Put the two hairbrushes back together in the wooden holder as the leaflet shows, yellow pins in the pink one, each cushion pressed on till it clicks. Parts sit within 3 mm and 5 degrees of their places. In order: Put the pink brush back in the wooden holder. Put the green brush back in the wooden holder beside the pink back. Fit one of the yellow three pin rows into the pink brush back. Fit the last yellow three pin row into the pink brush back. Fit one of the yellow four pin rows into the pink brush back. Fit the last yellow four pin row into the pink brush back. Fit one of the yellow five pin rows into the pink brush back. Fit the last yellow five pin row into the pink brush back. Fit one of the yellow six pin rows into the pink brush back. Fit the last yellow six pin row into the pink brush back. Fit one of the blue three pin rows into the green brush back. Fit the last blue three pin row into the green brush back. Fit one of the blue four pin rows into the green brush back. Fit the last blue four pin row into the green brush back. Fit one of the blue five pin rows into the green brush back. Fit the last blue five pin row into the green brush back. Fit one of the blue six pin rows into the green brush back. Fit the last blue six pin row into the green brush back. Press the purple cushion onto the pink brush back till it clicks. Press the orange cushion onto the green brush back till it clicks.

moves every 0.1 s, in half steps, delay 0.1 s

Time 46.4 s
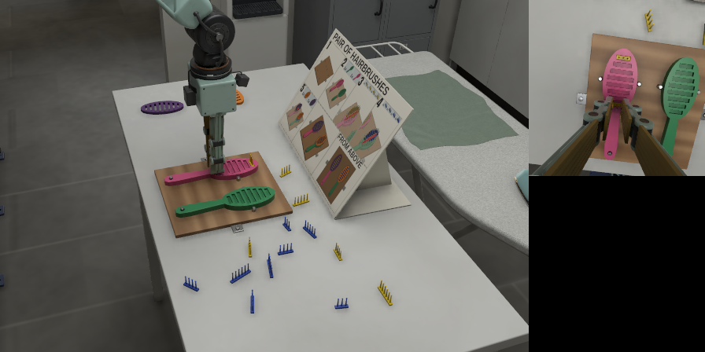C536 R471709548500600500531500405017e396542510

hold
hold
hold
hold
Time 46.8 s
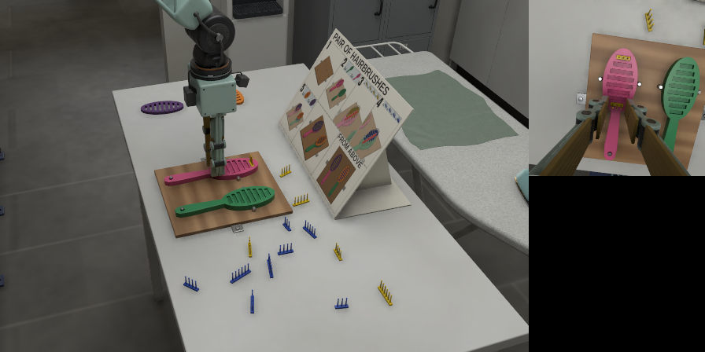C536 R471710548500600500531500405033e396542510

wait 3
R500486500
R502470500
R511456501500502500500
R523454502500506500500
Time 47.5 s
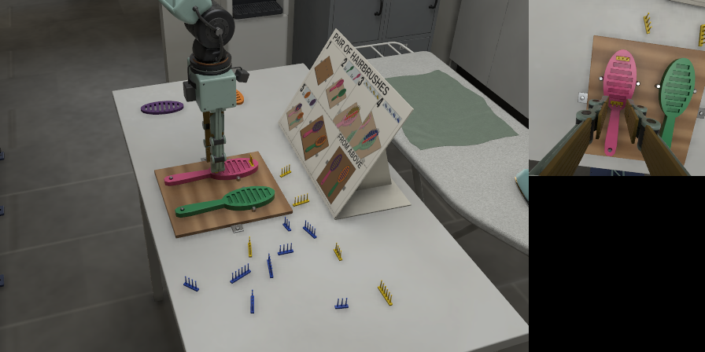C536 R471704548500600500531500405033e394539509

R533466502500518500500
R540480502500530500500
R542496504500536502500
R542500504500538500500
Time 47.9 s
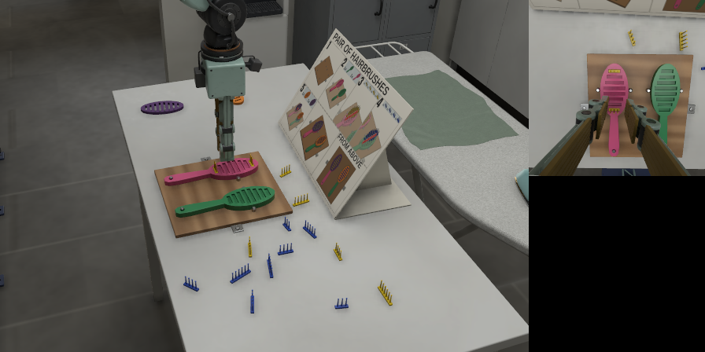C536 R479699549499600500512500401033e396541508

R542500504500538500500
R543500506500538498500
R544500503500538498500
R542500504501538498500
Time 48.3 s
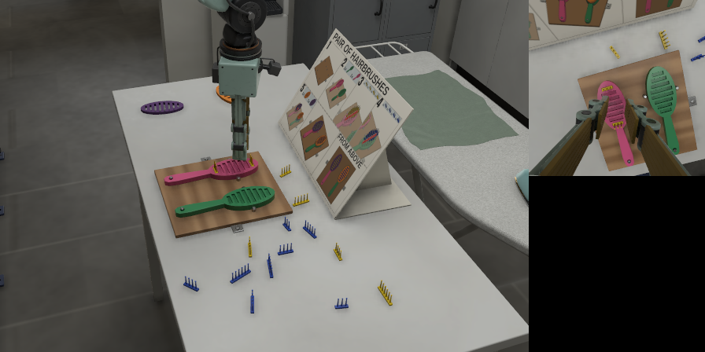C536 R488699549499600500484499401033e401547509

R542502504501536498500
R542502504501536498500
R542502504500538498500
R544502503500538498503
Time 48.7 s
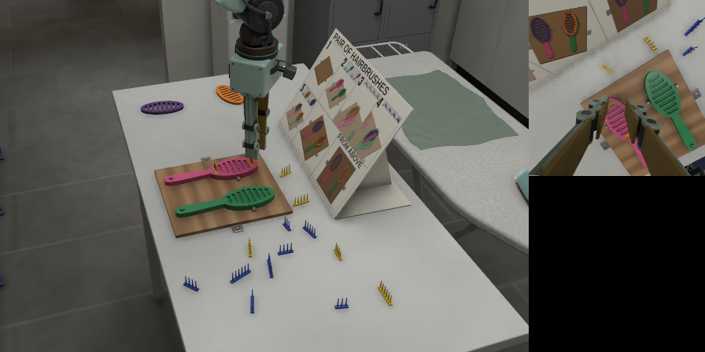C536 R497699550499600500457500410033e406553509

R544500503500536498500
R544502503501536498500
R542508504501538498500
R540512504501536498500
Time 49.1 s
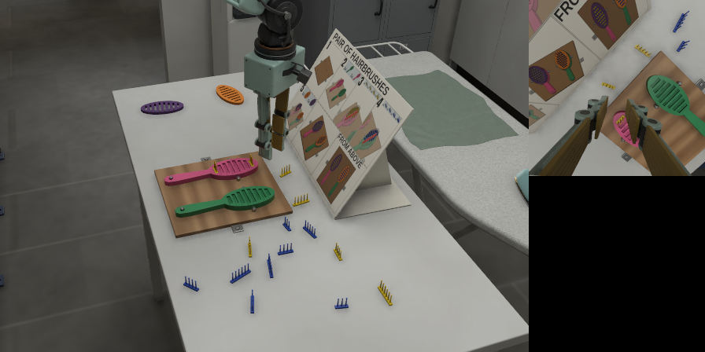C536 R507699551499600500434499425036e411560509

R538524505500526498500
R534532504500514498500
R521532503
R508524500
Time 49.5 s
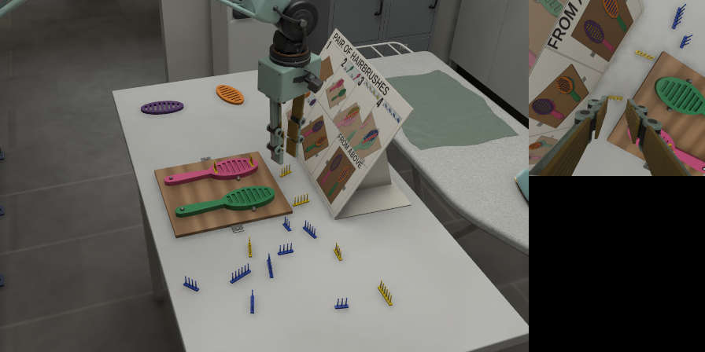C536 R513705552499600500424499435036e416569510

R502510500
R500504500501500498500
R500500500
hold
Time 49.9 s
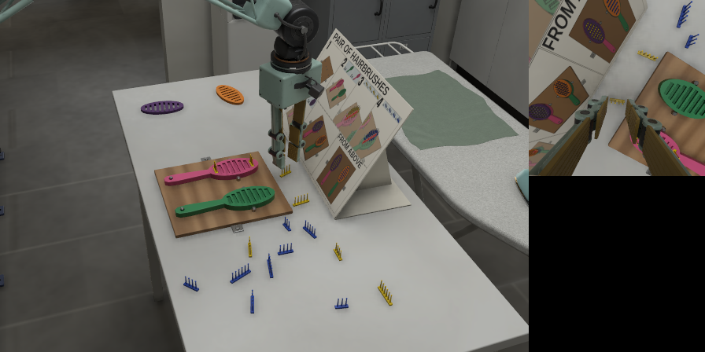C536 R513707552500600500424500435036e417569510

hold
hold
R500510500
R498520499
R498528499
